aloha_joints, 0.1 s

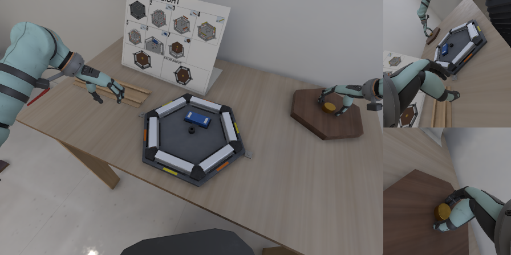R joints 31 87 -35 70 131 -52 -27, 504 -567 38, 1 0 -100, 95 31 1, 55, tips 13 5 104, 18 73 105, 3 73 105. L joints 62 41 -26 72 127 -112 -24, 565 176 101, 0 -1 -100, 5 100 -1, 41, tips 13 -12 105, 17 -66 105, 3 -67 105. Torso joints 233. Base. Head -8 46. Camera 144 -13 498, 58 -10 -81, -14 -99 2
[1.090, 0.709, -0.455, 1.253, 2.211, -1.961, -0.416, 0.51, 0.013, -0.012, 0.105, 0.017, -0.066, 0.105, 0.003, -0.067, 0.105, 0.540, 1.516, -0.617, 1.221, 2.281, -0.914, -0.466, 0.69, 0.013, 0.005, 0.104, 0.018, 0.073, 0.105, 0.003, 0.073, 0.105, 0.233, 0.000, 0.000, 0.000, -0.140, 0.802]

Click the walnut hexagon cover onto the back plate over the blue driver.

[1.104, 0.714, -0.457, 1.200, 2.250, -2.009, -0.467, 0.51, 0.013, -0.012, 0.104, 0.017, -0.066, 0.105, 0.003, -0.067, 0.105, 0.538, 1.515, -0.617, 1.221, 2.280, -0.911, -0.468, 0.69, 0.013, 0.005, 0.104, 0.018, 0.074, 0.105, 0.003, 0.073, 0.105, 0.233, 0.000, 0.000, 0.000, -0.140, 0.802]
